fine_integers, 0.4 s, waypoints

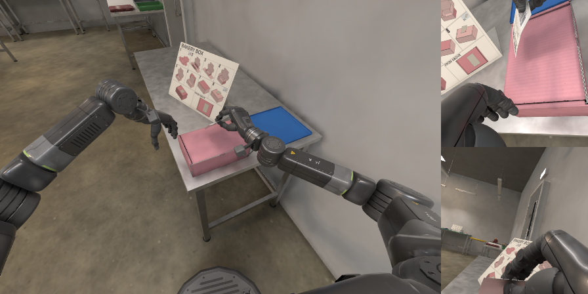R 575 -122 993, 67 52 -54, 64 -4 77, 0, tips 15 42 123, 24 50 124, 6 57 125, -10 43 56, -22 42 51. L 549 80 958, -10 9 -99, -68 72 13, 66, tips 16 -10 126, 21 -88 126, 4 -93 125, -12 -96 122, -28 -97 106. Base. Head -12 46. Camera 84 -17 1402, 66 -14 -74, -21 -98 1
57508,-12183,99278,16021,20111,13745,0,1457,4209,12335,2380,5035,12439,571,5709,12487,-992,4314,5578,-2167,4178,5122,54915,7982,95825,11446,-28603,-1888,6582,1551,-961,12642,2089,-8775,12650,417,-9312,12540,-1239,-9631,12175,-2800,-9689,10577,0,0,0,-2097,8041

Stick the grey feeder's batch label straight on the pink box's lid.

59125,-12713,99094,16100,20015,13723,0,1695,5172,11964,2154,4313,12135,610,5343,12298,-1030,4274,5566,-2090,4123,5150,58987,-795,93818,11330,-28674,-2002,8365,1485,276,12413,2089,-9591,12576,411,-9589,12539,-1242,-9617,12182,-2742,-9661,10667,3,-11,2,-2103,8040
